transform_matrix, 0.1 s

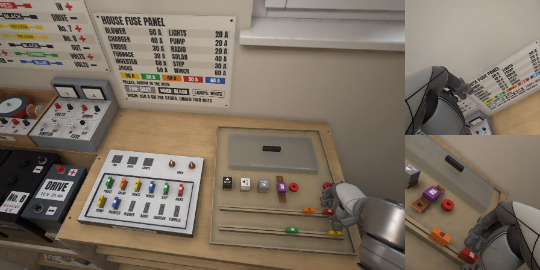R 545 -520 41, 0 0 -100, 100 -6 0, 27, tips 15 29 134, 25 72 136, 7 72 136, -11 43 71. L 688 69 619, 0 0 -100, -100 0 0, 104, tips 9 10 133, 25 -112 135, 7 -113 135, -11 -113 131. Base. Camera 257 -187 711, 65 4 -76, 2 -100 -3
right matrix: 0.058 0.998 0.001 0.545 0.998 -0.058 -0.002 -0.520 -0.002 0.001 -1.000 0.041; gripper: 0.027; thumb: 0.015 0.029 0.134; index: 0.025 0.072 0.136; middle: 0.007 0.072 0.136; ring: -0.011 0.043 0.071
left matrix: 0.000 -1.000 -0.002 0.688 -1.000 0.000 0.002 0.069 -0.002 0.002 -1.000 0.619; gripper: 0.104; thumb: 0.009 0.010 0.133; index: 0.025 -0.112 0.135; middle: 0.007 -0.113 0.135; ring: -0.011 -0.113 0.131
base: 0.000 0.000 0.000

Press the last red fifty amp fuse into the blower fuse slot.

right matrix: 0.055 0.998 -0.001 0.545 0.998 -0.055 -0.002 -0.519 -0.002 -0.001 -1.000 0.041; ring: -0.011 0.044 0.071
left matrix: 0.000 -1.000 -0.002 0.688 -1.000 0.000 0.001 0.069 -0.001 0.002 -1.000 0.619
